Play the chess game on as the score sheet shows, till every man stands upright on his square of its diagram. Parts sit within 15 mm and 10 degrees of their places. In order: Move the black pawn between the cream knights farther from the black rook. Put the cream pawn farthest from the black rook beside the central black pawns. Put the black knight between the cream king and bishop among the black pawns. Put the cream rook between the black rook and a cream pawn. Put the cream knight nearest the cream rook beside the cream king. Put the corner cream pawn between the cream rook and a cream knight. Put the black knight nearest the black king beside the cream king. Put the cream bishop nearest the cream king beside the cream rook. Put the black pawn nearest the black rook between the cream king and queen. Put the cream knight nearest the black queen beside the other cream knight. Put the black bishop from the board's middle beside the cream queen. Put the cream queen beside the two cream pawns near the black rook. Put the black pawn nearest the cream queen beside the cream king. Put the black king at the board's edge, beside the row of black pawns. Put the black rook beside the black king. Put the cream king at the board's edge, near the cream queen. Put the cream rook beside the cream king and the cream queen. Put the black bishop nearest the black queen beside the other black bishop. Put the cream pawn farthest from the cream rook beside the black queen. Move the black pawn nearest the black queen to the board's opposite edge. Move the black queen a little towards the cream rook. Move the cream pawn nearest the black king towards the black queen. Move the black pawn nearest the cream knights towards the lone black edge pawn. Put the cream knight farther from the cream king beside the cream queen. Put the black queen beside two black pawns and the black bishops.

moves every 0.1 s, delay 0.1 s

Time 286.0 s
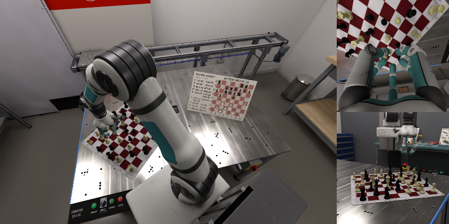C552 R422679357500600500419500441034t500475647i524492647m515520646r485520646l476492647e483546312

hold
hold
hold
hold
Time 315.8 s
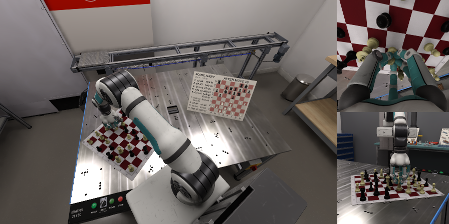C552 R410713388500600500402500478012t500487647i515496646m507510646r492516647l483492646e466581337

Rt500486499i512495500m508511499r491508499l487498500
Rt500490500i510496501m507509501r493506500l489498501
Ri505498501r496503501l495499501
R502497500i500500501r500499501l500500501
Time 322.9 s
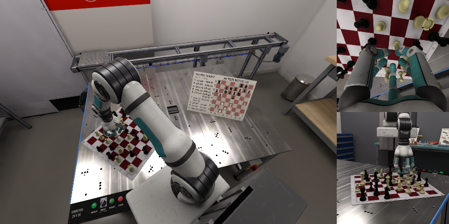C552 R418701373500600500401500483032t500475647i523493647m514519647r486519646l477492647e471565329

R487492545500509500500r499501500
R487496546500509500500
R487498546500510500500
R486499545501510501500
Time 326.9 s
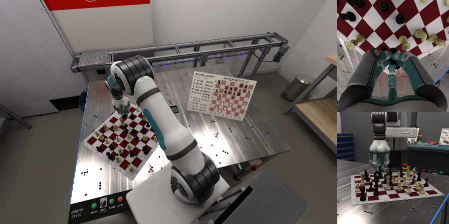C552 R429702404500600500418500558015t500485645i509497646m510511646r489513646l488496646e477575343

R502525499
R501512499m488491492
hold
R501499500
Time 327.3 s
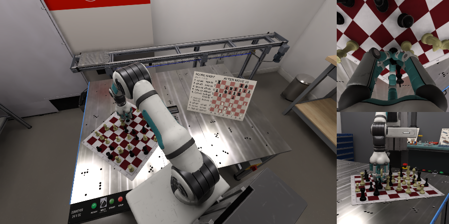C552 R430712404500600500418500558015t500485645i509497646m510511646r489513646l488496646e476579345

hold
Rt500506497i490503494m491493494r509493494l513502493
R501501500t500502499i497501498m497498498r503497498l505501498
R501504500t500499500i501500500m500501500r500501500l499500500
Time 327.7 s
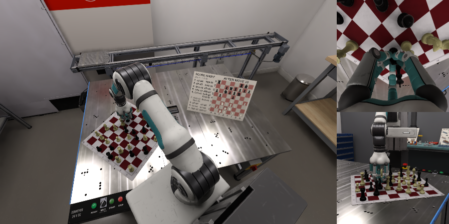C552 R429712404500600500418500558016t500484646i509497646m510511646r489514646l488496647e476580345

hold
Rt500499500i501500500m500501500r500501500
Rt500499500r500501500l499499500
Rt500497500i503499500m501502500r498502500l497499500
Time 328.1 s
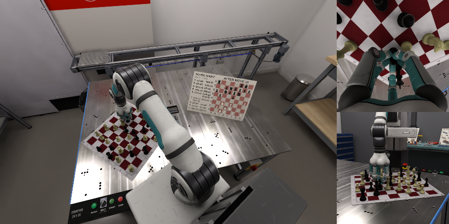C552 R429713404500600500418500558020t500483646i511497646m512512647r488515647l486496647e476580345

Rt500493500i509497499m504507499r496506499l491496499
Rt500493500i512496500m505509499r495508499l490496499
Rt500495501m503507500r497505500l492497500
Rr500502501
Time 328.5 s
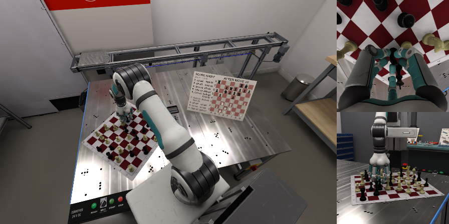C552 R429713404500600500418500558034t500476646i521494646m515520645r483521646l478493646e476580345

R501497500m500501501r502499501
R501488500
R501477499t500502500i499500500r501499500l501501500
R497463498i498500500m498497500r502497500l502501500
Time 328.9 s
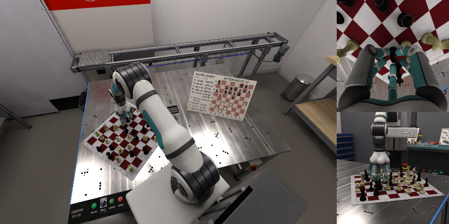C552 R429708404500600500418500558034t500476647i523493646m515521646r485521647l476492646e477577344

R492457495t500503499i496501499m497497499r503496499l504501499
R479466489t500501500i500500501m499500500r501499500l501500500
R466481482t500501500i499500500m499499500r501499500l501500500
R457492479t500505498i495502497m496495497r504495497l506502497
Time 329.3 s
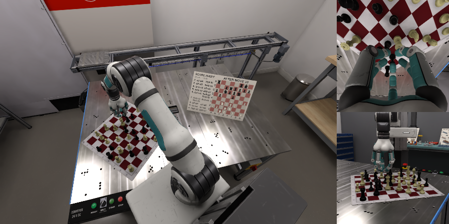C552 R420694400500600500418500558029t500478646i521493646m514519646r487518646l479493646e475571338

R455498478t500500501i499500500m500499500r500499500l500500501
R456503478t500499501i501500501r499500501l499500501
R459507479t500497501
R469510484
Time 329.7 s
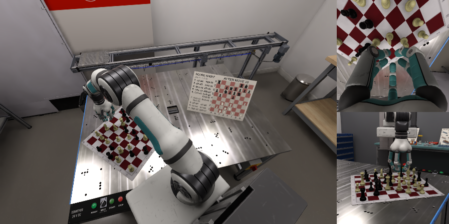C552 R400696390501600500418500558027t500478647i521493646m513518646r487517647l479493647e465578334

R481512490r500501500
R492507495
R499502498
hold
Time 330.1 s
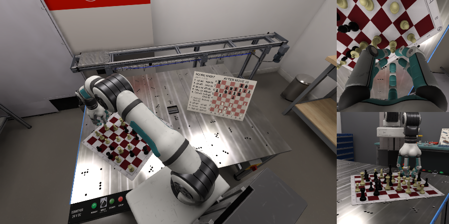C552 R395699387500600500418500558028t500478647i521493647m513518646r487518647l479493647e462582333

hold
R501510500
R501522500
R501527500
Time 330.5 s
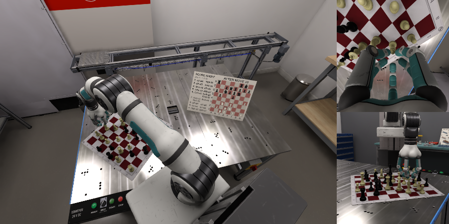C552 R395704388500600500418500558028t500478647i521493647m513518646r487518647l479493647e461585334

R501523500t500502500i498500500m499500501r501498500l502501500
R502517500t500505500i495501500m498497501r503496500l505502500
R502510500m497497500
R501504500t500505500i495502500m497495500r503496500l505502500
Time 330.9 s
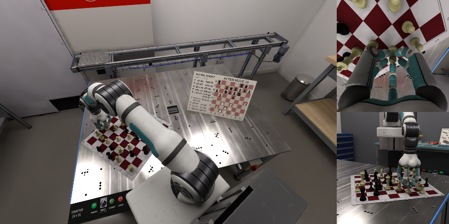C552 R395713388500600500418500558022t500481647i518494647m512516647r489515647l482494647e460590335

Rt500505500i495502500m497495500r503496500l505501500
Rt500505500i495502500m497496500r503496500l505501500
Rt500505500i494502500m496495500r503495500l506501500
R502497499t500500499i499500499m496495499r502497499l501500499
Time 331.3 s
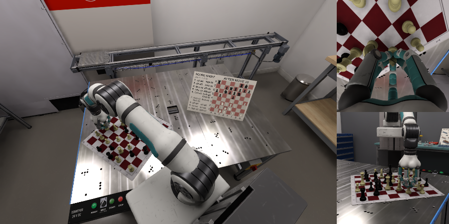C552 R395713388500600500418500558013t500486647i514496648m509512647r491512648l486496648e460591335

R503488498t500503498i495502497m497496497r503496497l505501497
R506477496500502500500t500507495i490503493m494492493r506491493l511504493
R514466490500504500500t500512494i484506491m492489491r509488491l516506491
R523463483500506500500i484506490m491488491r509488491l516506490
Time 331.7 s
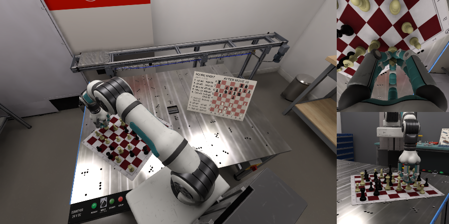C552 R398704385500600500420500560010t500487646i513496646m508511646r492511646l487496647e463581333

R531467477500509500500i485505491
R536476472500510500500r509487491
R540487470499511500500
R541495469499512499500m492487491
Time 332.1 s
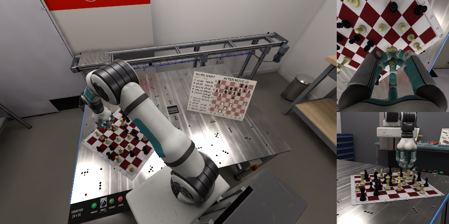C552 R412694374499600501430499571010t500487646i512496646m508511646r492511646l487496646e472562326

R541503468500512499500
R539510469500511500500
R531523476499509500500
R521535485499506500500
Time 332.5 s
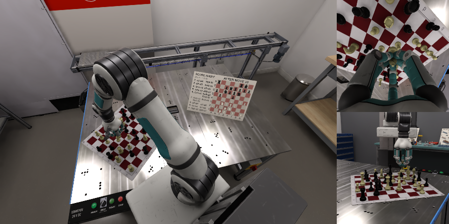C552 R428699362500600501443499582010t500487646i512496646m508511646r492511646l488496646e476555322

R511536493
R504528497
R501514499500500500500
hold
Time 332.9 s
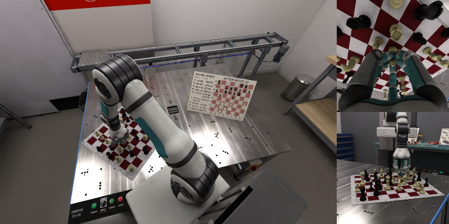C552 R431712359500600500444500583010t500487646i512496646m508511646r492511646l488496646e472562325

R502499500
hold
Rt500508496i489503494m494490494r506490494l512503494
R501502500t500503499i496501498m498497498r502497498l504501498
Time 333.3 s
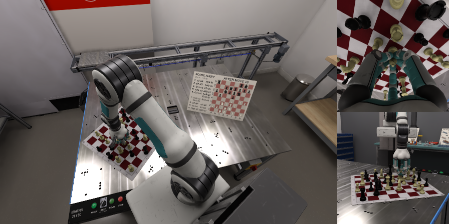C552 R431712360500600500444500583010t500487646i512496646m508511646r492511646l487496647e472562326

R501504500t500499500i501500500m500501500r500501500l499500500
R501503500
Rm500500499r500501500
Rt500499500i501500500m501501500r499501500l499500500
Rt500497500i503499500m502502500r498502500l497499500
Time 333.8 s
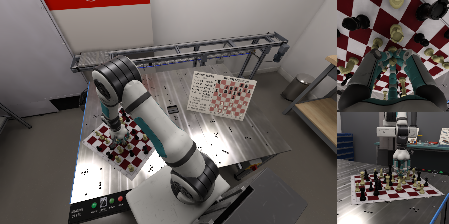C552 R431713360500600500444500583014t500486647i514495647m509512646r491512647l486496647e471563326

Rt500492500i508498500m505506500r495506500l492497500
Rt500492500i509497500m505506500r495506500l491497500
Rt500495500i506498500m503504500r497504500l494498500
Ri502499500l498499500
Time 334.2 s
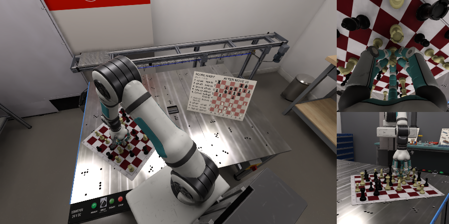C552 R431713360500600500444500583028t500478647i522493647m513518646r487518647l478493647e471563326

R501497499
R501488499
R500477499t500502500i498500500m499499500r501499500l502501500
R494468496t500502499i497501499m498498499r502498499l503501499
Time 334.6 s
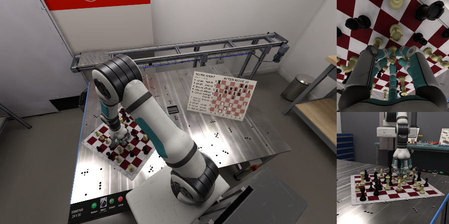C552 R430708359500600500444500583028t500478647i521493647m513518646r487518647l478493647e474560324

R486465492500499500500t500505498i493503497m495494497r505493497l508502497
R473477486500497500500t500501500i499500500m500499500r501499500l501500500
R463493481500497500500t500503499i495502498m497496498r503496498l505502498
R467505483500497500500t500498502i502499502m502502502r498503502l498499502
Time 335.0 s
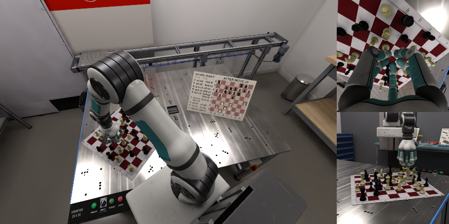C552 R419699354500600500442500581020t500481646i517494645m511515645r490514645l483494645e472557318

R478507488t500499501r498502501
R490504494
hold
Rl499500500
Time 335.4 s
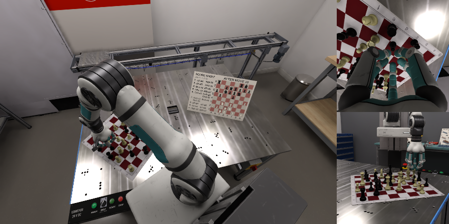C552 R413701351500600501441500580024t500480647i519494647m512516647r488516646l482494647e468559317

hold
R501502500
R501512500
R501522500
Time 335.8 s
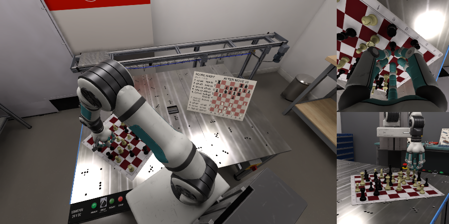C552 R413703351500600500441500580024t500480647i519494647m512516647r488516646l481494647e467561318

R501525500
R502523500t500502500i498501500m499499500r501499500l502501500
R502517500t500505500i495502500m497496500r503496500l505502500
R501510500t500505500
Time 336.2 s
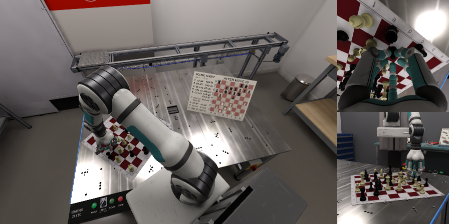C552 R413714351500600500441500580021t500482647i517494647m511515647r489515647l482494647e463567320

R501504500t500505500i494502500m497496500r503496500l505502500
Rt500505500i494502500m497496500r503496500l506502500
Rt500505500i494502500m497496500r503496500l505502500
Rt500505500i498500500m496495500r503496500
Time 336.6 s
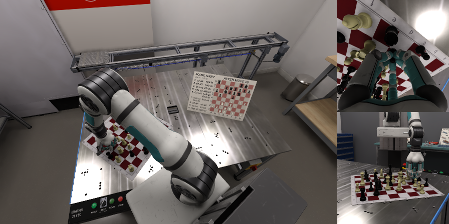C552 R413715351500600500441500580011t500487647i512496648m508511647r492511647l487496648e463568320

R501497500t500503498i495501497m498497498r502497498l504501497
R502488501t500506496i489503493m494492494r506492494l510503494
R504477504500499500500t500510493i484505490m491488490r509488490l516505490
R509466513500498500500t500511493i483506489m490487489r510487490l517505489
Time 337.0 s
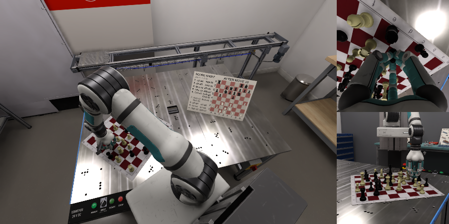C552 R413710352500600501440499580008t500488647i511496647m507510647r492510647l488496647e465565320

R515461522500497500500
R519465531500496500500m491488491r509488491l516505490
R523473537500495499500i484505490
R525482542500495499500
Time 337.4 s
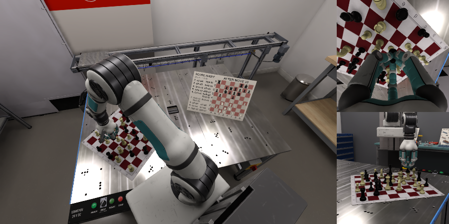C552 R421695364500600500435500576008t500489646i511497647m507510646r493510646l489497647e475557322

R526489544500495500500
R527495544500494500500
R528500544500494500500
R527508543500495500500
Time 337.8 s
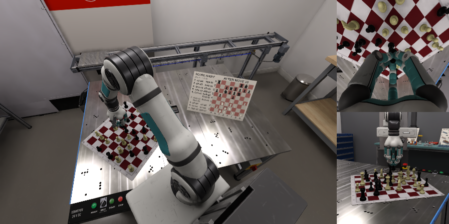C552 R432693384500600500429500570008t500489646i511497647m507510646r493510646l489497647e481558331

R525516539501495500500
R518530529501496500500
R511540518
R506538508501499500500
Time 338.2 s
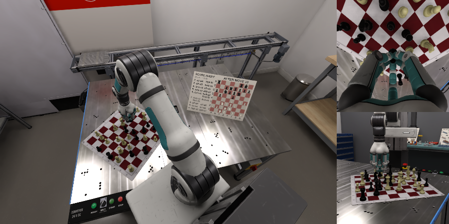C552 R439706397500600499425500566008t500489646i511497647m507510646r493510646l489497647e481569341

R503528502
R501514499
hold
hold
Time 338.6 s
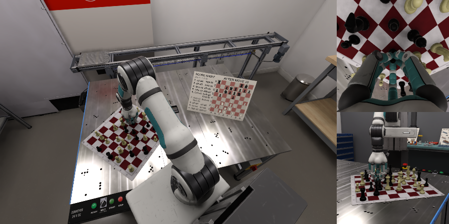C552 R440714398500600500425500566008t500489646i511497647m507510646r493510646l489497647e480573344

hold
R501502500t500508496i488504493m494490493r506490493l512503493
R501505500t500503499i496501498m498497498r502496498l504501498
Rt500499500i501500500m500501500r500501500l499500500
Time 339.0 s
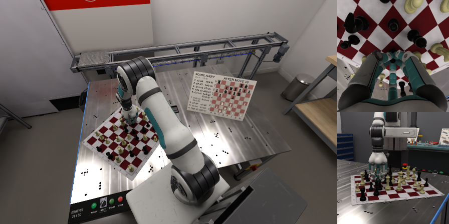C552 R440715398500600500425500566008t500488647i511497647m507510646r492510646l488496647e479574344

Rr500501500
Ri501500500m500501500r500501500
Rt500499499m501500499r499500499l499500499
Rt500497499i503499499m502502499r498502499l497499499
Rt500492499i508497499m504505499r496505499l493497499
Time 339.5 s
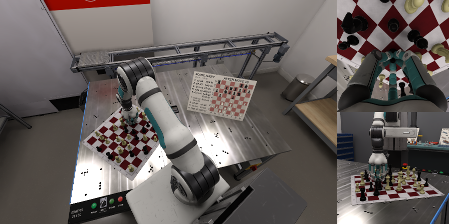C552 R440715398500600500425500566013t500486646i513496647m509512646r491512646l486496646e479574344

Rt500493500i508497499m504505500
Ri505498501r498503501
Rt500499501i502499501l498500501
Rl500500501
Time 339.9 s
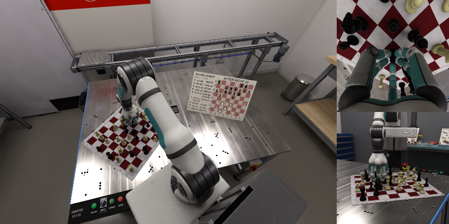C552 R440715398500600500425500566025t500480647i520493647m512517646r488516647l480494647e479574344

hold
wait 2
R502490498
R504480496500499500500t500498500i501500500m501501500r499502500l499500500
R509470491500496500500t500495500i504499500m502504500r497504500l495499500
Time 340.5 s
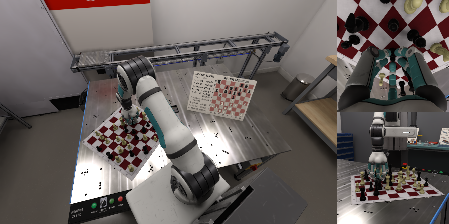C552 R441711397500600501424499565025t500480647i520493647m512517646r488516647l481494647e481571342

R514466485500493500500
R520469477500489500500
R525476471499487499500
R528486467499485499500
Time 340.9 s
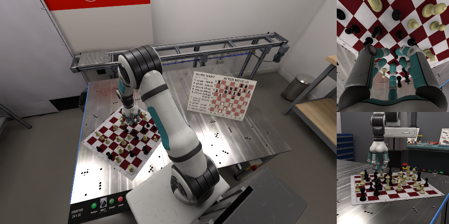C552 R448698388500600501415500553034t500475647i524493647m514520646r485520647l476493647e487557334

R530494466500484500500
R530499466500485500500
R528502468499486500500
R522505474499488500500
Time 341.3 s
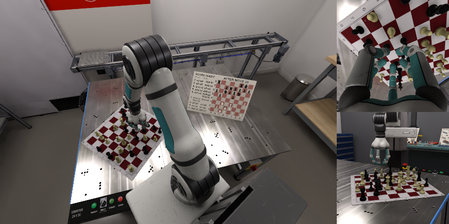C552 R461697373500600500405499532034t500475647i524492647m514521646r485520647l476493647e493549328

R516506482500492500500
R509503491500496499500
hold
hold
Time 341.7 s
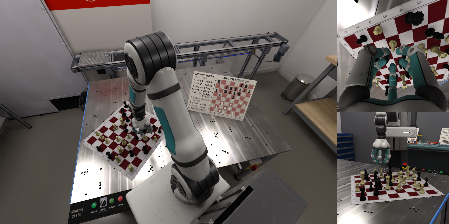C552 R465699368500600500403500525034t500475647i524492647m514521646r485520647l476493647e494548326

hold
R501512500
R501524500
R501527500
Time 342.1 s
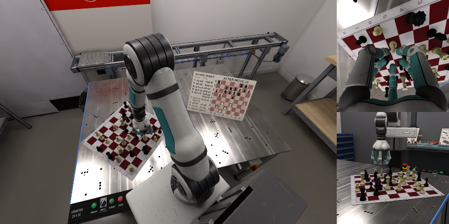C552 R465704369501600500403500525034t500475647i524492647m514521646r485520647l476493647e491551330

R501523500t500502500i497501500m500499500r501498500l502500500
R502517499t500505500i494502500m498496500r503495500l506501500
R502510499
R501504499t500505500i494502499m498496500r504495499l506502499
